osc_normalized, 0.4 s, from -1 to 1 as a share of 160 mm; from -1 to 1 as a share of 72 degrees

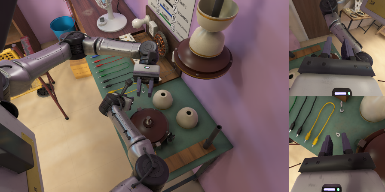R 446 262 75, 54 44 -72, 63 -78 0, 28. L 474 125 292, -53 -83 -16, -85 53 0, 30. Base. Camera 308 -250 866, 23 52 -83, 90 -43 -2

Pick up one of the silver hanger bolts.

[0.039, 0.027, -0.069, 0.000, 0.000, 0.000, 0.41, 0.000, 0.000, 0.000, 0.000, 0.000, 0.000, 0.37, 0.000, 0.000, 0.000]
